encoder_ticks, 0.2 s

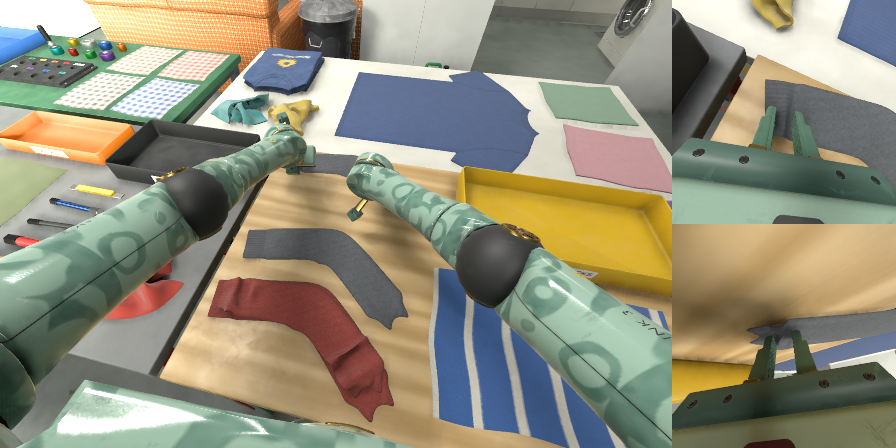R joints 67 -14 -78 26 42 -77 -73, 654 -45 868, 55 -31 -77, 49 87 0, 23. L joints 69 4 -65 18 48 -41 47, 741 229 868, 64 10 -76, 16 -99 0, 23. Torso joints 376. Base. Head 10 52. Camera 126 13 1406, 61 11 -79, 17 -99 0
2814,1892,1164,2344,2521,1175,1215,23,2835,2099,1303,2249,2592,1579,2582,23,376,0,0,2048,2161,2639

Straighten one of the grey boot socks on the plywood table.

2815,1884,1163,2324,2522,1188,1206,23,2844,2074,1312,2189,2609,1605,2535,23,376,0,0,2048,2161,2639
